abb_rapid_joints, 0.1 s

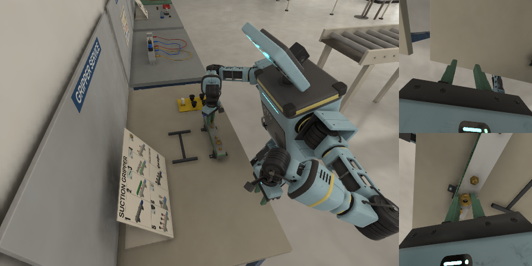R joints 96 42 -73 123 -96 101 132, 399 -163 93, 0 0 -100, 80 60 0, 25. L joints 123 84 -84 126 102 -103 -134, 350 395 189, 0 0 -100, 4 -100 0, 40. Torso joints 448. Base. Camera 654 698 877, -15 -69 -70, -98 21 1
T_ROB_R: MoveAbsJ [96.4,42.1,-73.3,122.9,-96.1,101.3,132.0], vmax, fine, tool0;
T_ROB_R: g_MoveTo 25.0;
T_ROB_L: MoveAbsJ [123.1,83.7,-84.0,126.1,101.5,-103.1,-134.2], vmax, fine, tool0;
T_ROB_L: g_MoveTo 40.1;
Set_torso [448.3];
Set_base [0.0,0.0,0.0];

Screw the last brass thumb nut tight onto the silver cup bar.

T_ROB_R: MoveAbsJ [96.1,42.3,-73.2,123.1,-96.3,101.3,159.9], vmax, fine, tool0;
T_ROB_R: g_MoveTo 0.1;
T_ROB_L: MoveAbsJ [123.1,83.7,-84.1,126.1,101.5,-103.1,-134.2], vmax, fine, tool0;
Set_base [0.1,0.0,0.0];
